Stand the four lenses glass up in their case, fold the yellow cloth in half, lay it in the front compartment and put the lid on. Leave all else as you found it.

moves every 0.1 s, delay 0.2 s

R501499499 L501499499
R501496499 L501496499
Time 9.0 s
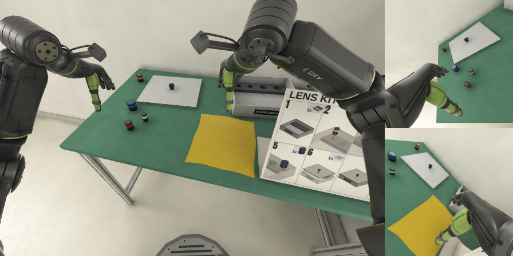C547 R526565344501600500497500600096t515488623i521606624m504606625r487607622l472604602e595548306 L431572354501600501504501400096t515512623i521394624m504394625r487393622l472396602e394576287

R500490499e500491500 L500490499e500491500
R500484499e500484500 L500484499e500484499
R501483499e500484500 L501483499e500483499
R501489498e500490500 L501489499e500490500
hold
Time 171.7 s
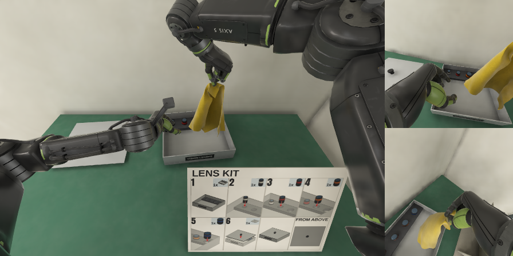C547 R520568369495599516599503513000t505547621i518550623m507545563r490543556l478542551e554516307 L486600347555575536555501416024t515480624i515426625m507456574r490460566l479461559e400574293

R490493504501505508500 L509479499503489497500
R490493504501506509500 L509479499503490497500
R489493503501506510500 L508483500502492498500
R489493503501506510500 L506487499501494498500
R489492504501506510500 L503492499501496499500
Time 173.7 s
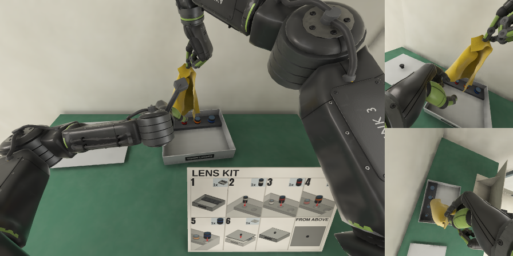C547 R500558378455585528584551482000t505547621i518549623m507545563r490543556l478542551e543520308 L491588348550570551571500430025t515481624i515425625m507456574r490460566l479461559e411572301

hold
hold
hold
hold
hold
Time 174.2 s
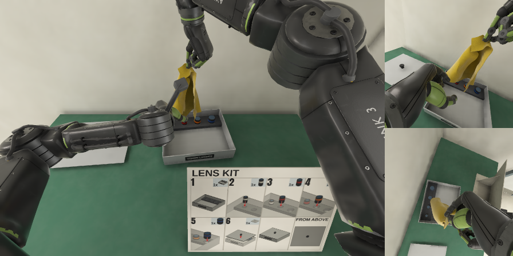C547 R500558378455585528584551482000t505547621i518549623m507545563r490543556l478542551e543520308 L491588348550570552571500430025t515481624i515425625m507456574r490460566l479461559e411572301

hold
hold
hold
hold
hold
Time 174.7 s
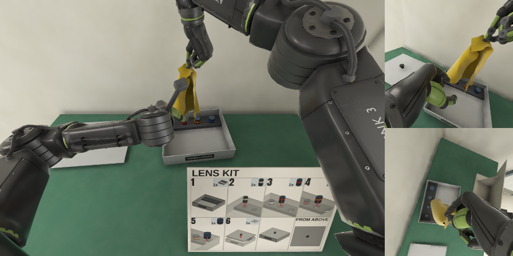C547 R500558378455585528584551482000t505547621i518549623m507545563r490543556l478542551e543520308 L491588348550570552571500430025t515481624i515425625m507456574r490460566l479461559e411572301

hold
hold
hold
hold
hold
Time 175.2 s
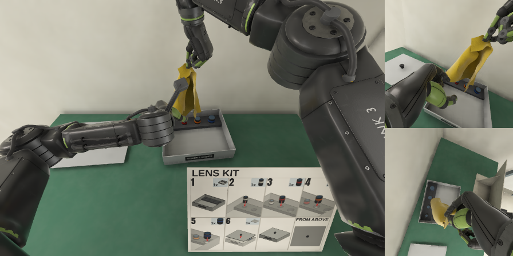C547 R500558378455585528584551482000t505547621i518549623m507545563r490543556l478542551e543520308 L491588348550570551571500430025t515481624i515425625m507456574r490460566l479461559e411572301

hold
hold
hold
hold
hold
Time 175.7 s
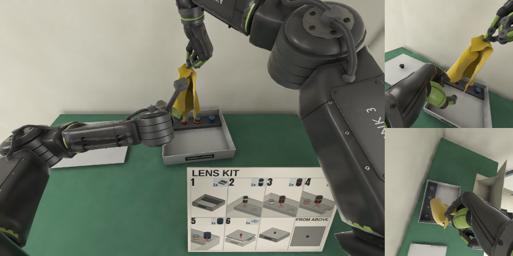C547 R500558378455585528584551482000t505547621i518549623m507545563r490543556l478542551e543520308 L491588348550570551571500430025t515481624i515425625m507456574r490460566l479461559e411572301

hold
hold
hold
hold
hold
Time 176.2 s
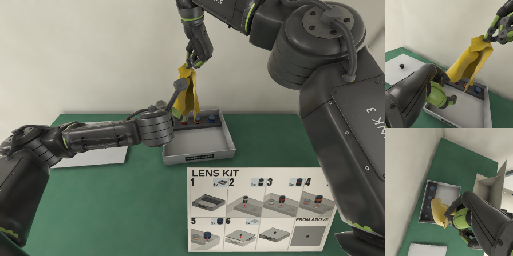C547 R500558378455585528584551482000t505547621i518549623m507545563r490543556l478542551e543520308 L491588348550570551571500430025t515481624i515425625m507456574r490460566l479461559e411572301

hold
hold
hold
hold
hold
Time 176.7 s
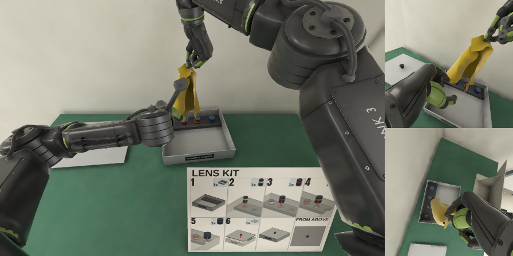C547 R500558378455585528584551482000t505547621i518549623m507545563r490543556l478542551e543520308 L491588348550570551571500430025t515481624i515425625m507456574r490460566l479461559e411572301

hold
hold
hold
hold
hold
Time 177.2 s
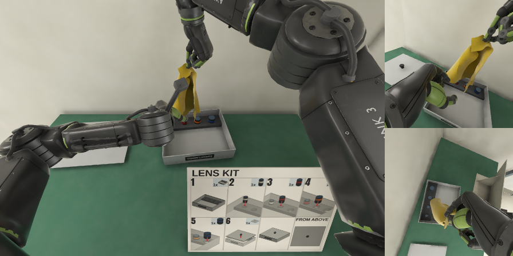C547 R500558378455585528584551482000t505547621i518549623m507545563r490543556l478542551e543520308 L491588348550570552571500430025t515481624i515425625m507456574r490460566l479461559e411572301

hold
hold
hold
hold
hold
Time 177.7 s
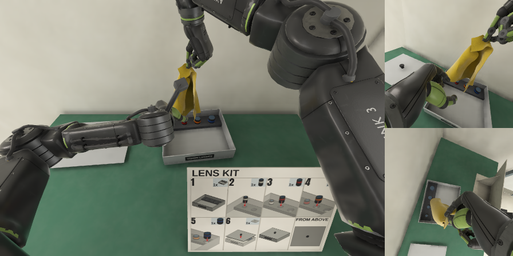C547 R500558378455585528584551482000t505547621i518549623m507545563r490543556l478542551e543520308 L491588348550570551571500430025t515481624i515425625m507456574r490460566l479461559e411572301

L506504504
L512510510501499499500
L516513512501498499500e514506505
L516514513501497499500e517504506
L516513514501497499500
L515514514501498499500
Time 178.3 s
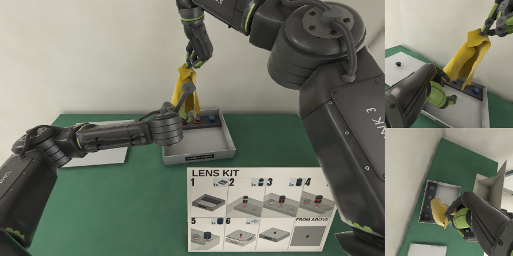C547 R500558378455585528584551482000t505547621i518549623m507545563r490543556l478542551e543520308 L496593354550568554573500432025t515481624i515425625m507456574r490460566l479461559e417574303

L513511513501498499500
L510509512
L508508511
L507507511
L507506512
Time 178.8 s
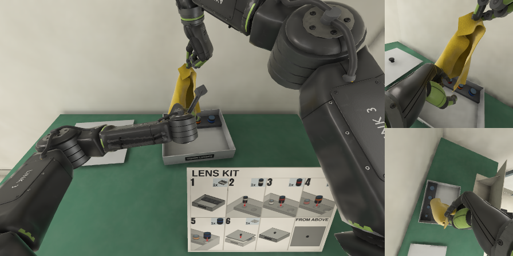C547 R500558377455585528584551482000t505547621i518549623m507545563r490543556l478542551e543520307 L502600362549567556575500434025t515481624i515425625m507456574r490460566l479461559e424578304

L506505512
L505504511
L505504510e506498502
L503502505
hold
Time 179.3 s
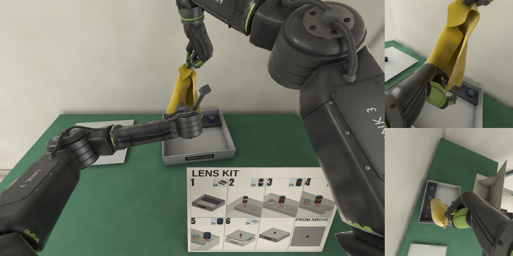C547 R500558377455585528584551482000t505547621i518549623m507545563r490543556l478542551e543520307 L505603368549567555575500434025t515481624i515425625m507456574r490460566l479461559e428579305

L500499499
hold
hold
hold
hold
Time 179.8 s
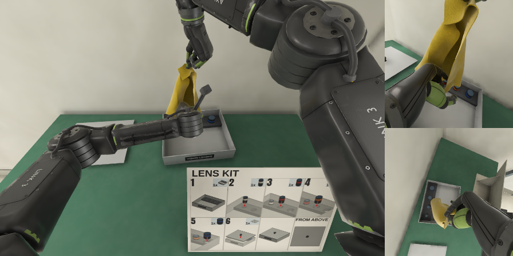C547 R500558377455585528584551482000t505547621i518549623m507545563r490543556l478542551e543520307 L506604369549567556575500434025t515481624i515425625m507456574r490460566l479461559e429578305

hold
hold
hold
hold
L498500496t501497500i500501500
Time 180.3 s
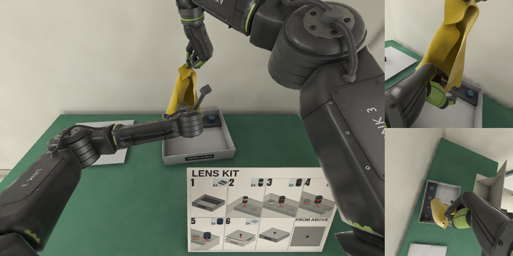C547 R500558377455585528584551482000t505547621i518549623m507545563r490543556l478542551e543520307 L506604369549567556575500434025t515481624i515425625m507456574r490460566l479461559e428578305

L495501495501500500500t501495500i500504500
L496500496t500495500
Lt500496500i500504500
Lt500496500i500504500
hold
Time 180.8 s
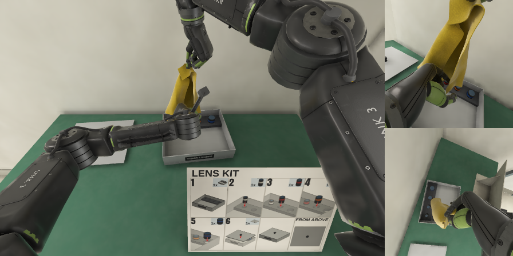C547 R500558377455585528584551482000t505547621i518549623m507545563r490543556l478542551e543520307 L504604368549567556575500434019t515476624i515429625m507456574r490460566l479461559e427579304

Lt500497500i500504500
Lt500496500i500504500
Li500504500
Lt500496500i500504500
Lt500496500i500504500
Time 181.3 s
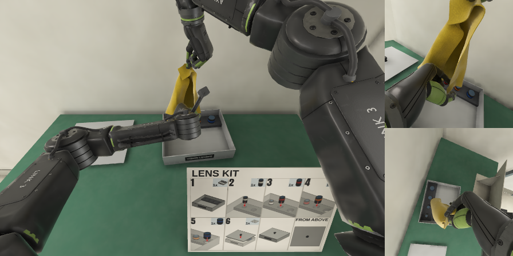C547 R500558377455585528584551482000t505547621i518549623m507545563r490543556l478542551e543520307 L504604368549567556575500434011t515471624i515434625m507456574r490460566l479461559e427579304

Li500504500
Lt499496500i500504500
Lt499496500i500504500
Lt500496500i501504500
Lt500496500i500505500
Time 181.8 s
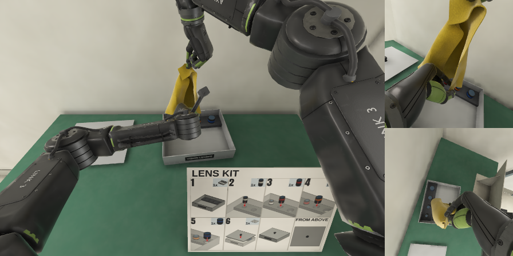C547 R500558377455585528584551482000t505547621i518549623m507545563r490543556l478542551e543520307 L504604368549567556575500434003t515466624i516440625m507456574r490460566l479461559e427579304

Lt500496500i500505500
Lt500496500i500505500
Lt500496500i501505500
Lt500494500i501506499
Lt500493499i501507498
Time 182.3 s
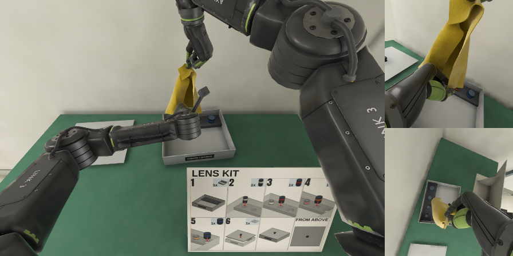C547 R500558377455585528584551482000t505547621i518549623m507545563r490543556l478542551e543520307 L504604368549567556575500434000t515461625i516446626m507456574r490460566l479461559e427579304

Lt500492499
Lt500493498i501508498
Lt501489496i502513496m500500497r500499498l500500498
Lt502486495i503516495r500500497
Lm500500497r500500497l501500497
